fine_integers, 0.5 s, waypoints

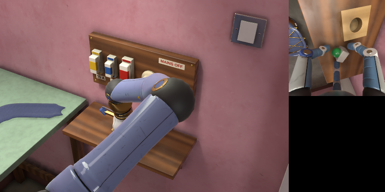R 565 90 822, 22 -3 -97, 78 -60 20, 56, tips 0 -29 146, 34 20 147, -34 20 147. Camera -210 -335 1672, 72 35 -60, 43 -90 0
56451,9039,82154,26827,13410,2781,5553,0,-2863,14646,3407,1980,14717,-3396,1971,14705

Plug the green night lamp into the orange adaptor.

56448,9046,82166,26827,13412,2783,2158,0,-2463,14646,1503,908,14627,-1519,828,14612
